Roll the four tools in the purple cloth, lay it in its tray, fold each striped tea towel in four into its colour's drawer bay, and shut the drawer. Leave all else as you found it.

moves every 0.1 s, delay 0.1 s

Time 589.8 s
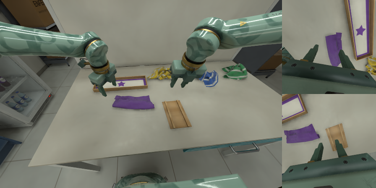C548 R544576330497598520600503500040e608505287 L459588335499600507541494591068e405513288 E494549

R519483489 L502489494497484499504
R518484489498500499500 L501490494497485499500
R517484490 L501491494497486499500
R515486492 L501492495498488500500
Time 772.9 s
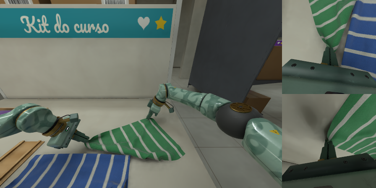C525 R510600370461591511475500403002e564542300 L438595327542586529500533405002e368546254 E500526

R505471493501498499500 L505478503497500500500
R506470491501498500500 L506477504
R508469488502497500500 L507475504498500500500
R511468487502497499500 L508472505498500500500
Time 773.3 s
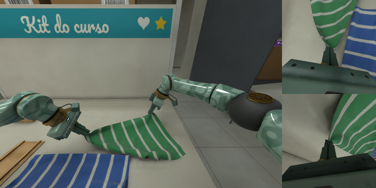C525 R513586366461591512478503403002e573532298 L440585329542587527500529404002e370542259 E500526

R514468486502497499500 L509469506498500500500
R516467485502497499500 L510467507498500500500
R517465483502496499500 L510465507498500500500e511480513
R517465482502496499500 L509465506498500500500e512481513
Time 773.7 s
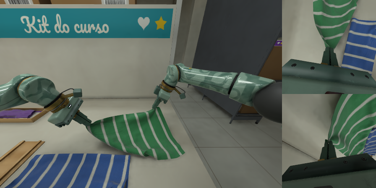C525 R519572360462592513482507402002e582523293 L444572331542587524500526404002e374535265 E500526

R517466482502497499500 L508465506e512483512
R516468483502497499500 L508467505498500500500
R514469483501497499500 L508468503
R512469484501497499500 L507468502498500500500
